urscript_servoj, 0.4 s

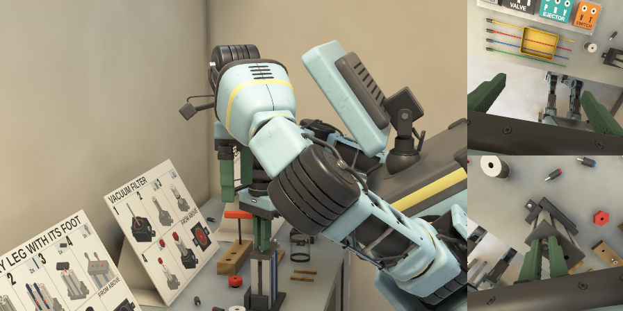R joints 138 26 -90 108 -75 92 -152, 447 -69 161, 1 0 -100, 81 -59 1, 12. L joints 170 48 -94 97 128 -115 57, 411 264 385, 0 -1 -100, 0 -100 1, 110. Torso joints 331. Base. Camera 110 1341 679, 27 -94 -21, -96 -27 -2
servoj([2.4100, 0.4488, -1.5673, 1.8852, -1.3032, 1.6098, -2.6442]) # right
rq_move(228) # right
servoj([2.9637, 0.8307, -1.6405, 1.6912, 2.2355, -2.0147, 0.9975]) # left
rq_move(0) # left
set_torso([0.331])
set_base([0.000, 0.000, 0.0000])

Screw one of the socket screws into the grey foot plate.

servoj([2.4868, 0.4517, -1.6523, 1.8864, -1.2551, 1.5378, -1.7855]) # right
rq_move(255) # right
servoj([2.9657, 0.8284, -1.6397, 1.6871, 2.2363, -2.0171, 0.9969]) # left
set_torso([0.330])
